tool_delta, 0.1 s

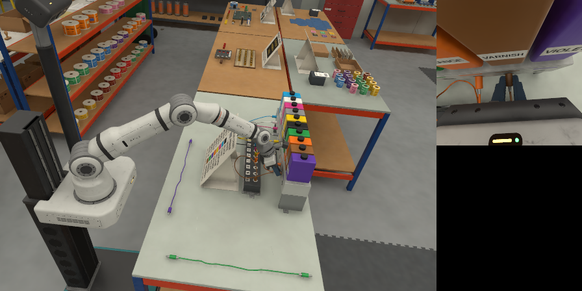R 341 928 996, 50 86 -6, -12 0 -99, 13. Base. Camera 1066, 4 62 78, 100 -7 0

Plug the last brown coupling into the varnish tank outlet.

R499500501500500500515 B500500500
